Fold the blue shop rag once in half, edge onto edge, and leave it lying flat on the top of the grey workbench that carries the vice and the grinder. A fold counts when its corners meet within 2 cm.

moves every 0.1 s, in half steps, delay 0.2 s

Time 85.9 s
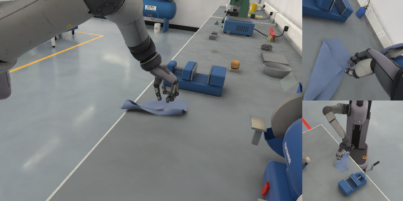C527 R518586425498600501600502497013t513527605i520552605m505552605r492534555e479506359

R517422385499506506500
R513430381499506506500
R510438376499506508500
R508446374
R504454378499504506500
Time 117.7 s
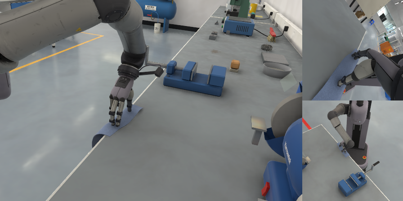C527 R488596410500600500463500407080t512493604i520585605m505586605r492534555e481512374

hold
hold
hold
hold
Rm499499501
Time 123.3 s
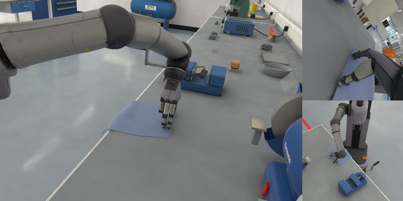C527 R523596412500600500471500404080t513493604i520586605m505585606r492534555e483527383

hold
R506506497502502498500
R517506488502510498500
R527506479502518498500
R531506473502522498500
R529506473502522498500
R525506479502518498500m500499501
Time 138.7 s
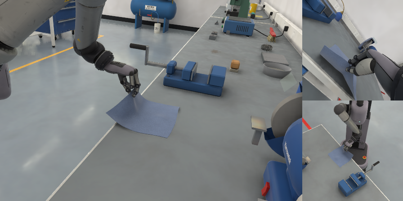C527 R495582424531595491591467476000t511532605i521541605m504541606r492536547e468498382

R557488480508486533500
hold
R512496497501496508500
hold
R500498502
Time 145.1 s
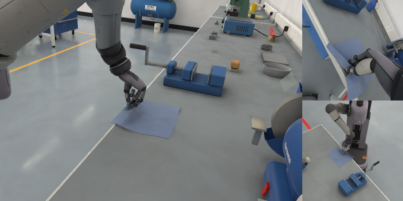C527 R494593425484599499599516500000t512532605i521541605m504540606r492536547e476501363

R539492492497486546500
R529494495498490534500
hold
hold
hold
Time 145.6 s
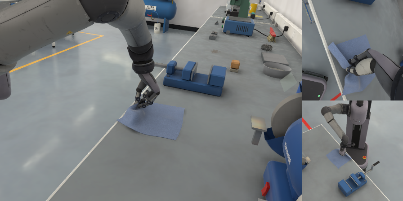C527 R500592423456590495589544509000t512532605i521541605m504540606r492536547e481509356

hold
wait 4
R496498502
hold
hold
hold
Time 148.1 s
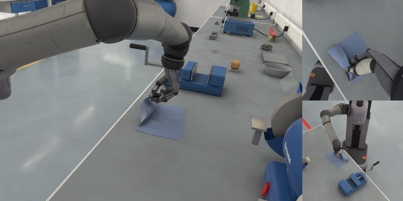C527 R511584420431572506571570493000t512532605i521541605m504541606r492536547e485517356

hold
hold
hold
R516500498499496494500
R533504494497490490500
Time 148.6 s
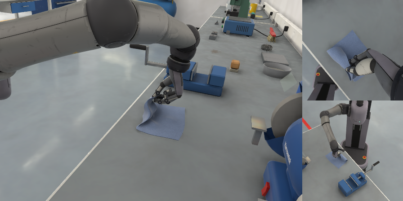C527 R513584419428569512568573489000t512532605i521541605m504541606r492536547e485518356

R549506491498486486500
R553510490498484484500
R555512490498484482500
R551514490498486482500
R537512492
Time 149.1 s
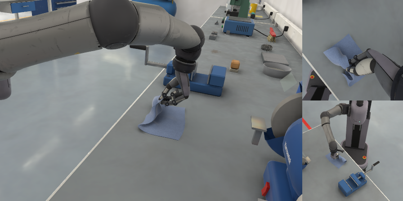C527 R519585418432573507572569492000t512532605i521541605m504541606r492536547e486519358

hold
R508502499500498496500
hold
hold
hold
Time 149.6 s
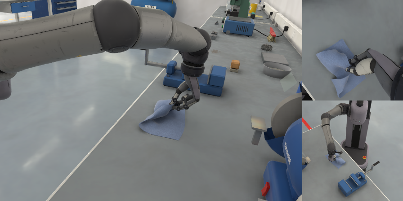C527 R526587416437578503578563496000t512532605i521541605m504540606r492536547e486521360

hold
R487494505500496486500
R477490507499490470500
R469486511498488460500
R464486512499486456500
R464486512501488456500
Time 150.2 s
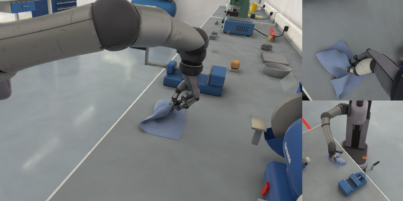C527 R526587416442581501581558498000t512532605i521541605m504540606r492536547e486519358

R464488512503490458500
R465488510502492462500
R465490510502494466500e477454493
R465490508501494470500
R467492508501496472500
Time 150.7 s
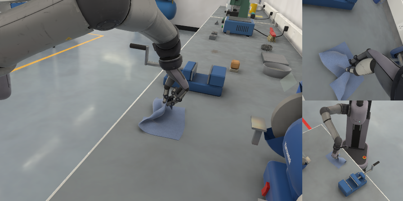C527 R521585418467595498594533504000t512532605i521541605m504540606r492536547e481510353

R469494509502496478500
R471494509502498482500
R471496507501500488500
R473496507
R472498503500504496500
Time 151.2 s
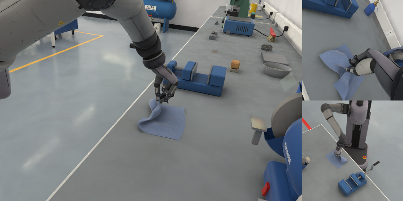C527 R515584420485599499599516507000t512532605i521541605m504540606r492536547e478503353

R472498501500510500500
R470498495500518504500
R471498491499526508500
R470498485499532510500
R470498483501538512500
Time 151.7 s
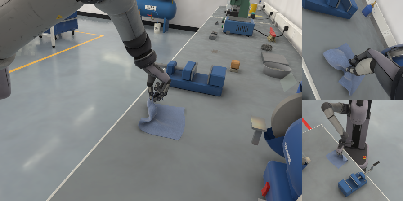C527 R510584420487599500599513503000t512532605i521541605m504540606r492536547e476501354

R468500478500540514500
R470500477502542514500
R470500477502540514500
R472498479503538512500
R472498483503534510500
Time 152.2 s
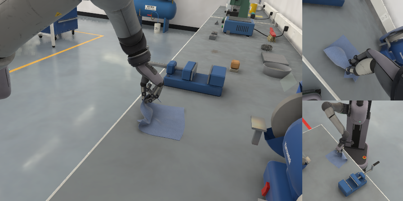C527 R504584417480598504596521480000t512532605i521541605m504540606r492536547e475500354

R473498487503528508500
R477500491501520506500
R480500498
R482500502498506500500
R481498506498502496500
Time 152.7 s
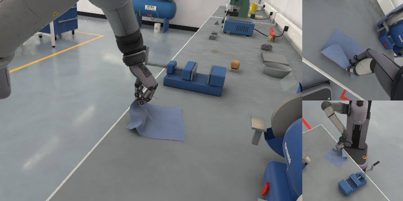C527 R499584413475596511588528460000t512532605i521541605m504540606r492536547e475499352

R481498510497500492500
R483498512495498487500
R482498514492498483500
R484500514490498479500
R484500516489498477500
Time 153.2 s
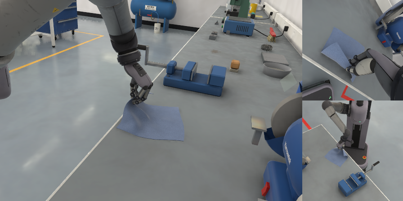C527 R496584414478597510587525458000t512532605i521541605m504540606r492536547e474498355

R484500518489496475500
R484500520487496472500
R485500523485494468500
R485502525486494464500
R487502527484492462500
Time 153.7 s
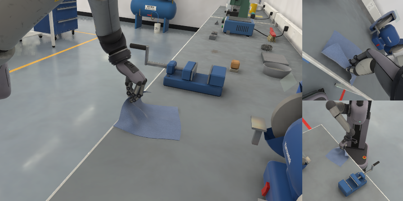C527 R494584417492600503591508459000t512532605i521541605m504540606r492536547e471494364

R487504529484490460500
R488504531483488458500
R488504533483486456500
R490504533485486456500
R493502525490490467500i497494498
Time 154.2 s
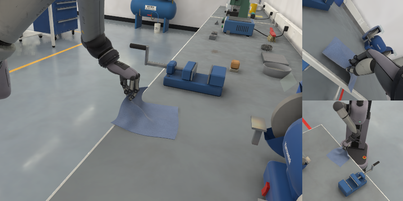C527 R493585421517598493591481464000t512532605i521541605m504540606r492536547e465493380

R496500516494494479500
hold
hold
R498500500
hold
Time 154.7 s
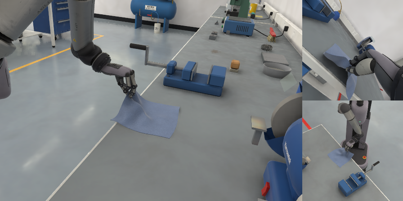C527 R492585426537592488587461472000t512532605i520541605m504540606r492536547e459494392

hold
hold
hold
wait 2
R488510503497500492500
R475522503494500483500
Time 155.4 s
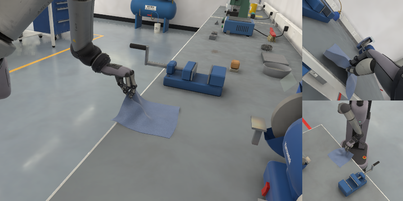C527 R492585426538592488587460472000t512532605i520541605m504540606r492536547e459495392

R467536506491500475500e483542566
R465542508491500473500e492560568
R469546507491500471500e503574565
R473546507491500473500e510580557
R481534504494500479500e507562541
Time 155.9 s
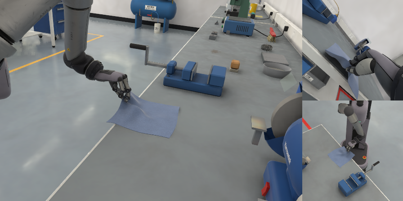C527 R488590426548586484582449474000t512532605i520541605m504540606r492536547e457500400

R490520503e506538523
R496508502499498494500
hold
hold
hold
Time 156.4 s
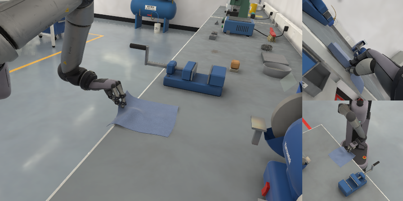C527 R486595427558580481576439476000t512532605i520541605m504540606r492536547e459510408

hold
hold
hold
R500500498
hold
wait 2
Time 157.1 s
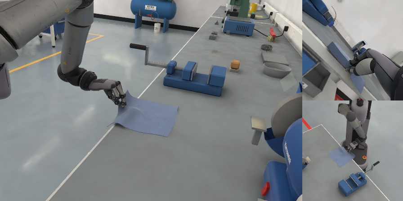C527 R486595427558579481576439476000t512532605i520541605m504540606r492536547e458510408

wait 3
Rt502512496i499496498m501496497
Rt501499499i501508501m501509500r500499503
Rt501483500i501524502m502523501r500498506
Rt501477499i501531501m500525500
Ri500521499m500521500r500499505
Ri499511498m500512499r500499504
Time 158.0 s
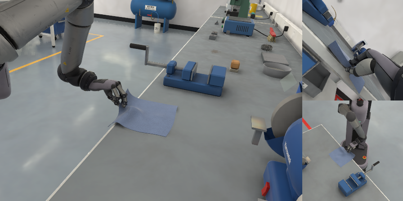C527 R486595427558579481576439476008t512528605i521548607m505549606r492535550e459510408

Rt500496500
hold
hold
hold
hold
R498498502e509506495
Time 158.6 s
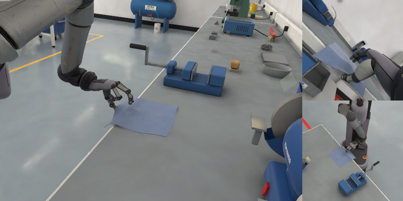C527 R486595427558579481576439476050t513508605i520570606m505571605r492533556e459510408

R496498502e515508492
R496498502e519512490
R494498501e517510492
R492496501
R490496503
R490494503
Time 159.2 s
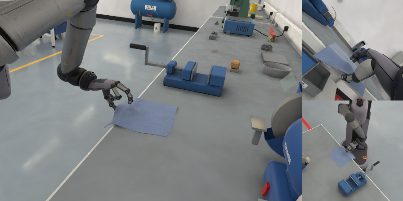C527 R485595427558579481576439476050t513508605i520570606m505571605r492533556e461512407

R488494499
R487494490498500496500
R486496480499502494500
R483496474497502492500
R481498470497500492500
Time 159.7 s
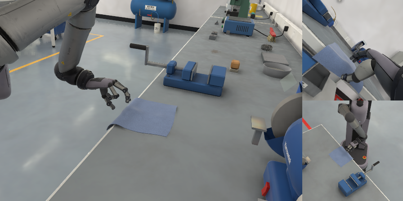C527 R483594427558579481575439476050t513508605i520570606m505571605r492533556e461512407

R481498470497500492500
R485498474
R490498483498500496500
hold
hold
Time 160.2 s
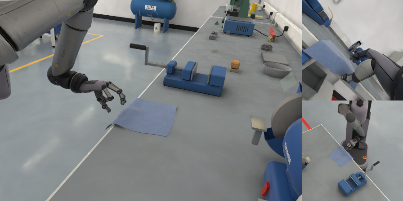C527 R480594421562576480572435477050t513508605i520570606m505571605r492533556e460512408

hold
hold
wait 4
R504488498503500510500
R508478497506500521500
R521466496509498531500
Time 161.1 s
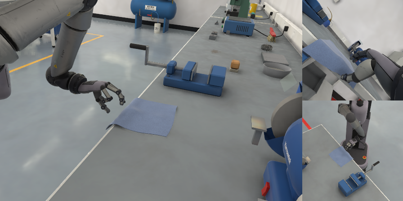C527 R480594421563575480572434477050t513508605i520570606m505571605r492533556e460512408

R531462495512498540500
R543464495513496544500
R553470494515496546500
R559480491515496548500
R563488491515496548500
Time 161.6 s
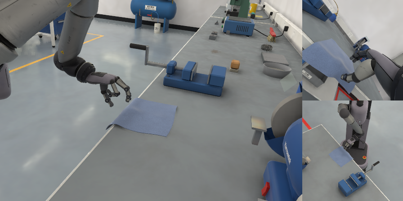C527 R484589420547587484583450475050t513508605i520570606m505571605r492533556e465503395

R559500491515496546500
R553508492513496542500
R543514493512496538500
R533516496510496535500
R523518496509498529500
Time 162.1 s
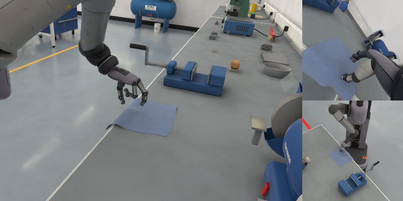C527 R495588418516599495595484474050t513508605i520570606m505571605r492533556e474499372

R516516498508498521500
R510512499505500513500
hold
R500502500
hold
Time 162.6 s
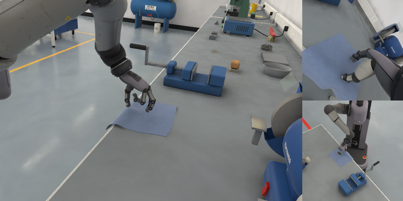C527 R499591418499600500597501475050t513508605i520570606m505571605r492533556e477503363

R498498500
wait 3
R498498502
hold
hold
R498500502
R498504502
R498508502
R498512502
R498512502
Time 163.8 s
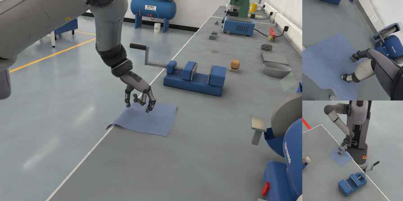C527 R499591418499600500597501474050t513508605i520570606m505571605r492533556e478503362

R498514500
R498512500
R498512500
R498512502
R498512502
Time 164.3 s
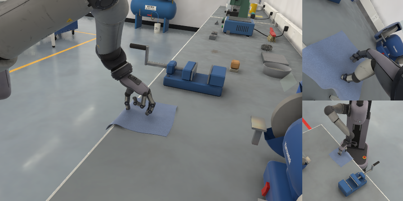C527 R498594418499600500597501474050t513508605i520570606m505571605r492533556e478504363

R500512502
R500512500
R500512500
R498498500
hold
